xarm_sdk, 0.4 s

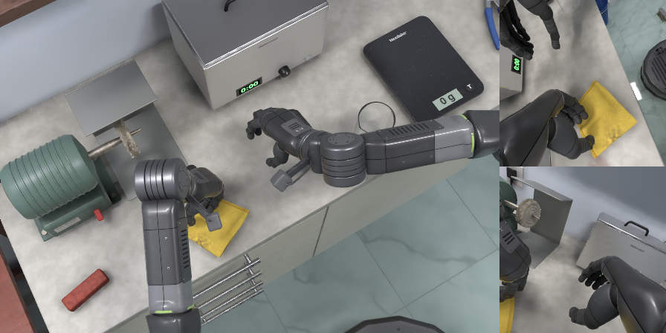R 614 71 84, 20 28 -94, 98 0 21, 46, tips 15 16 124, 21 77 126, 4 78 125, -12 78 122, -27 80 110. L 578 234 24, -14 33 -93, -29 89 36, 28, tips 15 -25 124, 21 -69 125, 4 -68 125, -13 -69 122, -28 -71 109. Camera 244 265 1103, 32 -14 -94, -50 -87 -4
right.set_servo_cartesian([614.4, 71.4, 83.8, 167.3, -15.8, 93.5])
right.set_gripper_position(408)
right.move_thumb(14.6, 16.3, 124.5)
right.move_index(21.3, 77.1, 125.7)
right.move_middle(3.7, 77.5, 125.2)
right.move_ring(-12.4, 77.7, 121.6)
right.move_little(-27.5, 79.7, 109.5)
left.set_servo_cartesian([578.1, 234.1, 23.8, 158.9, -1.6, -161.4])
left.set_gripper_position(251)
left.move_thumb(15.1, -25.0, 124.3)
left.move_index(21.0, -68.8, 125.4)
left.move_middle(4.2, -67.8, 125.2)
left.move_ring(-12.6, -69.0, 122.0)
left.move_little(-27.5, -71.2, 109.4)

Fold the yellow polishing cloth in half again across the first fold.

right.set_servo_cartesian([614.3, 72.1, 83.7, 167.3, -15.7, 93.5])
right.set_gripper_position(407)
right.move_thumb(14.7, 16.5, 124.4)
right.move_index(21.3, 77.2, 125.7)
right.move_middle(3.8, 77.8, 125.2)
right.move_ring(-12.4, 77.9, 121.6)
right.move_little(-27.4, 79.9, 109.5)
left.set_servo_cartesian([577.2, 238.4, 16.8, 174.1, -1.8, -161.8])
left.set_gripper_position(285)
left.move_thumb(15.3, -24.9, 124.3)
left.move_index(21.1, -71.6, 126.0)
left.move_middle(4.2, -72.8, 126.2)
left.move_ring(-12.6, -68.6, 121.9)
left.move_little(-27.5, -71.0, 109.3)
